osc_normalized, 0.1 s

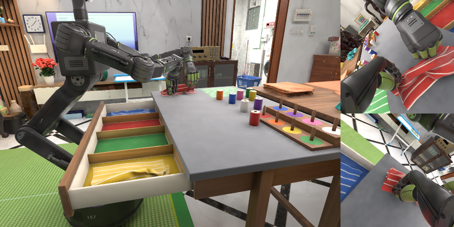R 456 95 758, 0 0 -100, -15 99 0, 0, tips 15 43 125, 22 51 126, 4 48 125, -12 47 122, -28 50 109. L 585 154 794, 0 0 -100, -14 99 0, 0, tips 16 -43 122, 21 -57 125, 4 -57 124, -13 -53 122, -27 -55 109. Base. Camera 413 -1085 1041, 3 94 -33, 100 -5 -2

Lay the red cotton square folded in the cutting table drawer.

[0.000, 0.000, -0.006, 0.000, 0.000, 0.000, 0.99, 0.000, 0.000, 0.000, 0.000, 0.000, 0.000, 0.000, 0.000, 0.000, 0.000, 0.000, 0.000, 0.000, 0.000, 0.000, 0.000, 0.000, 0.000, 0.000, 0.000, 0.000, 0.99, 0.000, 0.000, 0.000, 0.000, 0.000, 0.000, 0.000, 0.000, 0.000, 0.000, 0.000, 0.000, 0.000, 0.000, 0.000, 0.000, 0.000, 0.000]
